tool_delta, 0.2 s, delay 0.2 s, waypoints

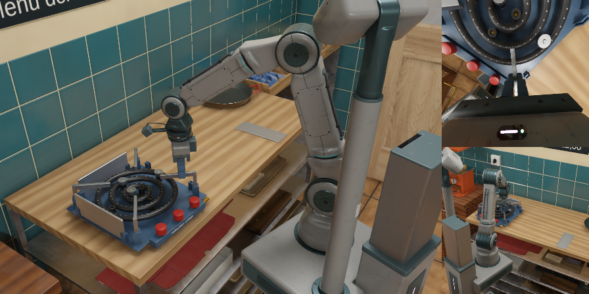R -113 739 1053, 0 100 0, -15 0 99, 7. Base. Camera 845, 0 53 85, 100 0 0

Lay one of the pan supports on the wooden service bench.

R497519442499500500493 B499500500
